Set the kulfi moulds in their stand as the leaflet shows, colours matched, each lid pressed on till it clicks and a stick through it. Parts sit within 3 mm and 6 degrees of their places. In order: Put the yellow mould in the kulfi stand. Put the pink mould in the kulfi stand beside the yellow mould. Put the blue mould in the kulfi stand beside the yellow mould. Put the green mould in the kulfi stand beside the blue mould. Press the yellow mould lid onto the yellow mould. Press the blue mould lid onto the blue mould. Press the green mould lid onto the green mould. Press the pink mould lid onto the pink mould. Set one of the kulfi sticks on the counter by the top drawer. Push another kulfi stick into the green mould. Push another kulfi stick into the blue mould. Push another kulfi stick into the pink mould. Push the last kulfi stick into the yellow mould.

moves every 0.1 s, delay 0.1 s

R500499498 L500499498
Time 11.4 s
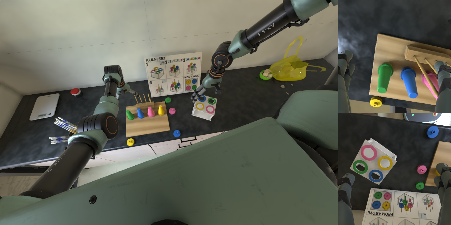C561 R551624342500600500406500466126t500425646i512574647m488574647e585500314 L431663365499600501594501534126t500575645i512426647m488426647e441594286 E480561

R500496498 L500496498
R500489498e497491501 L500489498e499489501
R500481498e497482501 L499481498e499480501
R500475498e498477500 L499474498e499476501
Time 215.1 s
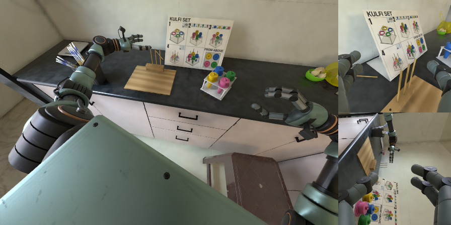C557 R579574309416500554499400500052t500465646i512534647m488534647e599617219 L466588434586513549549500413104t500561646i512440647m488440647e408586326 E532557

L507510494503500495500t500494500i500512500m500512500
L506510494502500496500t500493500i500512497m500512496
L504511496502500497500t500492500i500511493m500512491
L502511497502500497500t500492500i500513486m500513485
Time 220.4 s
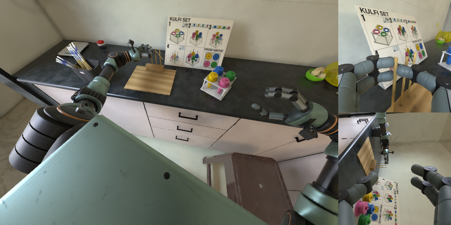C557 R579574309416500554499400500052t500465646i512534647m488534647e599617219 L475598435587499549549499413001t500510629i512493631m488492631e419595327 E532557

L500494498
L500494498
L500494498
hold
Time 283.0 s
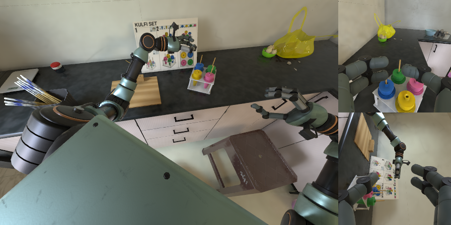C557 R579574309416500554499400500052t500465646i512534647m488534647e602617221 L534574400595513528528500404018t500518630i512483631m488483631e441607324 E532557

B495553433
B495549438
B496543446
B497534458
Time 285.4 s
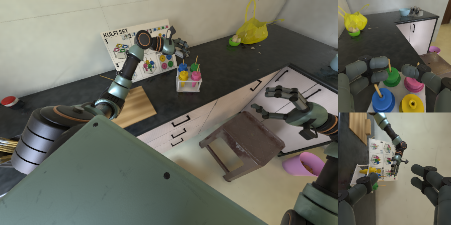C557 R579574309416500554499400500052t500465646i512534647m488534647e599617219 L527582399592531525522512403018t500518630i512483631m488483631e436604327 E532557

L481511497505504513500
L479510497505503514500
L476509497506504515500
L475506496507505515500
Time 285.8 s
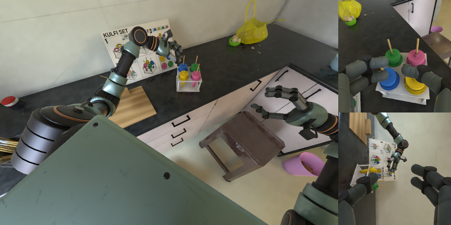C557 R579574309416500554499400500052t500465646i512534647m488534647e599617219 L518588398585548523513523403018t500518630i512483631m488483631e431601328 E532557

L476505496507505515500
L477504497507504514500
L477502497507504513500
L475501496507505514500
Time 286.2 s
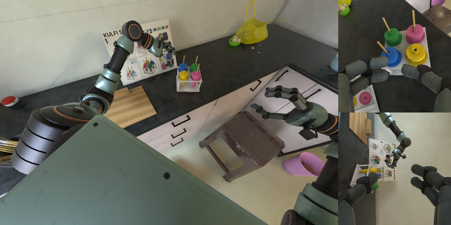C557 R579574309416500554499400500052t500465646i512534647m488534647e599617219 L507591397575563523500535406018t500518630i512483631m488483631e426597329 E532557

L474501496507505514500
L473501496507505514500
L474502495506505514500
L475502495505505513500
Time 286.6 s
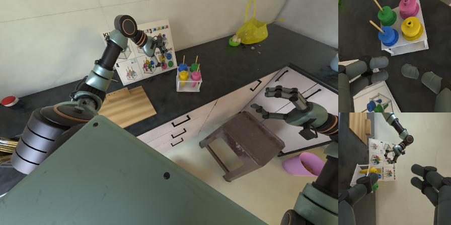C557 R579574309416500554499400500052t500465646i512534647m488534647e599617219 L495592396562575525485543411018t500518630i512483631m488483631e419592329 E532557

L474503494504505513500
L472504492504505514500
L471505491502505515500
L471507491500504514500
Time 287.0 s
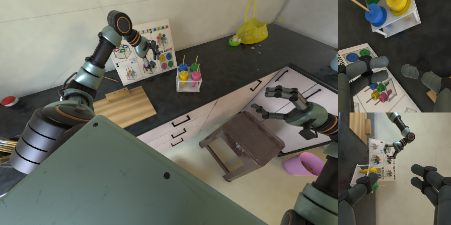C557 R579574309416500554499400500052t500465646i512534647m488534647e599617219 L482595393545585526467543416018t500518630i512483631m488483631e411586328 E532557

L470510491499504514500
L469511490498504514500
L469511490497503513500
L470511489495502512500
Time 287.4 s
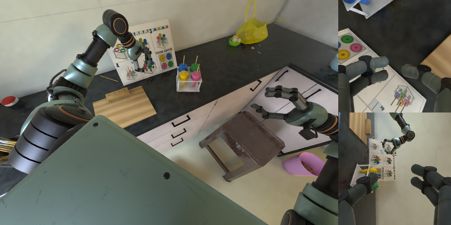C557 R579574309416500554499400500052t500465646i512534647m488534647e599617219 L470599390530593522456534417018t500518630i512483631m488483631e405582326 E532557

L470512489494501512500
L468513489493501512500
L468512489493500511500
L469512489493499511500
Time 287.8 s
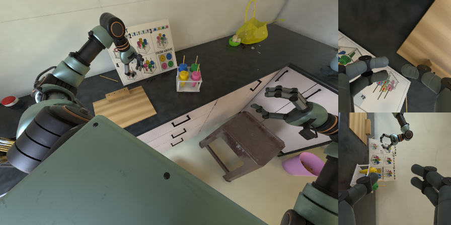C557 R579574309416500554499400500052t500465646i512534647m488534647e599617219 L456605386513598513450518416018t500518630i512483631m488483631e399577323 E532557

L469511489492499510500
L468511490492498510500
L466511490492497510500
L466510491492496509500
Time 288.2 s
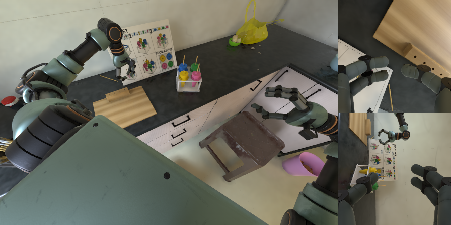C557 R579574309416500554499400500052t500465646i512534647m488534647e599617219 L441611382498600502450500413018t500518630i512483631m488483631e395571321 E532557

L465508492492496509500
L464508494492495509500
L463508496493494508500
L462508498494494507500
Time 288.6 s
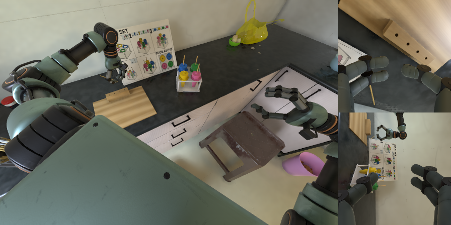C557 R579574309416500554499400500052t500465646i512534647m488534647e599617219 L425615379485598489458483411018t500518630i512483631m488483631e392567319 E532557

L460507501495494507500
L459507503496493507500
L459507507499493505500
L458508511501494504500
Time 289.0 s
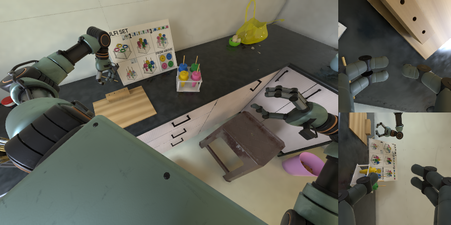C557 R579574309416500554499400500052t500465646i512534647m488534647e599617219 L408619381478595480469473409018t500518630i512483631m488483631e392566318 E532557

L458509515503496503500
L462510519505498501500
L467510523506500499500
L475510526507503498500
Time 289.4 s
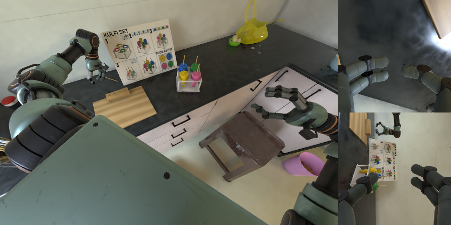C557 R579574309416500554499400500052t500465646i512534647m488534647e599617219 L389624389477596483475477406018t500518630i512483631m488483631e393570319 E532557

L487509526508505496500
L498506525507506494500
L505501521506506493500
L510498517505506493500
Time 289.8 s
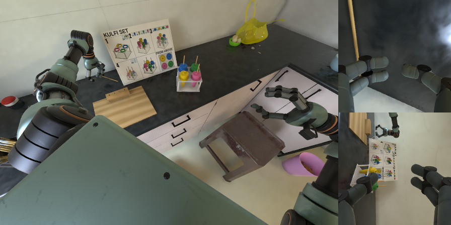C557 R579574309416500554499400500052t500465646i512534647m488534647e599617219 L385628400485599493467488406018t500518630i512483631m488483631e401576324 E532557

L511496512504505493500
L512496509503504493500
L510495506502503493500
L509495504502502494500
